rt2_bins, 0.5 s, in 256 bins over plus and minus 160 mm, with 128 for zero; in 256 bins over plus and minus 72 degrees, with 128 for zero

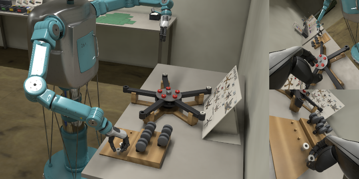R 451 -372 37, 0 0 -100, 87 49 0, 18, tips 15 28 124, 24 61 125, 6 61 125. L 471 343 366, 0 0 -100, -26 97 0, 36, tips 15 -21 124, 24 -72 125, 6 -72 125. Base. Camera 864 -1445 941, -27 85 -46, 95 31 2

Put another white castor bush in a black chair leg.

0 125 143 163 129 129 128 246 128 127 128 128 128 128 128 128 128 128 128 128 128 128 128 159 128 128 128 128 128 128 128 128 128 128 128 128
